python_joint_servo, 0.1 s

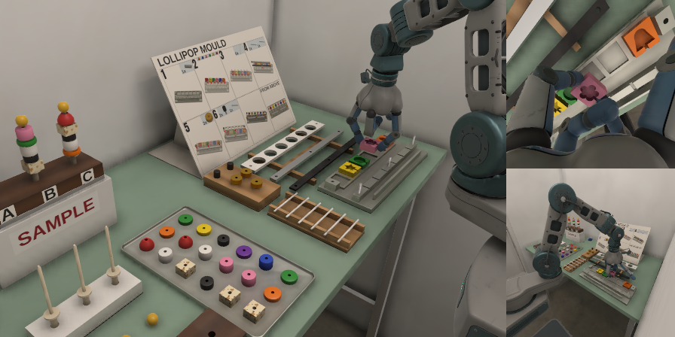R joints 16 15 15 116 2 48 142, 513 -231 916, 0 -3 -100, -99 -10 0, 35, tips 0 -28 158, 129 0 133, 0 26 159, 23 0 99. Torso joints 585. Base. Camera 125 749 1434, 52 -67 -52, -77 -63 4
arm.servo_j([0.278, 0.262, 0.266, 2.026, 0.035, 0.831, 2.475])
arm.gripper.move(0.035)
arm.move_thumb(0.000, -0.028, 0.158)
arm.move_index(0.129, 0.000, 0.133)
arm.move_middle(0.000, 0.026, 0.159)
arm.move_ring(0.023, 0.000, 0.099)
torso.move(0.585)
base.move(0.000, 0.000, 0.000)

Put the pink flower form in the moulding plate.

arm.servo_j([0.269, 0.272, 0.287, 2.028, 0.048, 0.807, 2.518])
arm.gripper.move(0.020)
arm.move_thumb(0.000, -0.019, 0.154)
arm.move_middle(0.000, 0.013, 0.154)
